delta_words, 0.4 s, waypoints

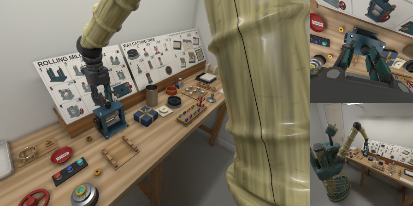R -235 370 551, 2 100 -1, 71 -1 71, 38. Base. Head -26 35. Camera 568, 0 58 81, 100 0 0

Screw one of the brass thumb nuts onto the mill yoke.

R left 89 down 12 near 73 tipleft 1 B500500500 E500500
